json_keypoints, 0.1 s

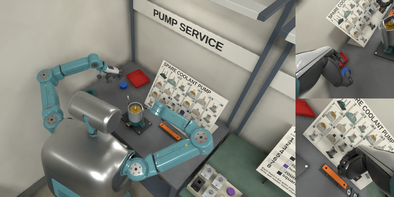R 509 -188 136, 0 -1 -100, 98 -20 0, 17, tips 15 29 125, 25 62 126, 6 61 125. L 578 220 178, -1 0 -100, -81 59 0, 18, tips 17 -24 107, 17 -70 108, 6 -44 74. Base. Camera -255 -453 1240, 58 30 -76, 48 -88 3
{"right": {"points": [509.5, -187.4, 255.8, 491.3, -184.6, 135.9, 527.4, -192.0, 135.9], "thumb": [14.5, 29.3, 124.5], "index": [24.5, 61.5, 126.2], "middle": [6.0, 60.8, 124.7]}, "left": {"points": [579.0, 220.3, 297.8, 563.0, 231.2, 177.9, 593.7, 209.0, 177.7], "thumb": [16.9, -24.0, 106.7], "index": [16.8, -70.1, 108.0], "middle": [6.1, -43.7, 73.8]}, "base": [0.0, 0.0, 0.000]}

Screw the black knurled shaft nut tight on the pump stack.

{"right": {"points": [519.3, -156.6, 272.8, 508.2, -156.0, 152.9, 530.3, -156.8, 152.8], "thumb": [16.2, 42.8, 120.7], "index": [21.9, 51.4, 123.2], "middle": [5.7, 57.0, 123.2]}, "left": {"points": [580.8, 223.0, 293.8, 565.2, 234.1, 173.9, 595.7, 212.1, 173.8], "thumb": [16.4, -24.1, 106.5], "index": [16.7, -69.4, 107.3], "middle": [6.1, -43.7, 74.0]}, "base": [0.0, -0.1, 0.000]}
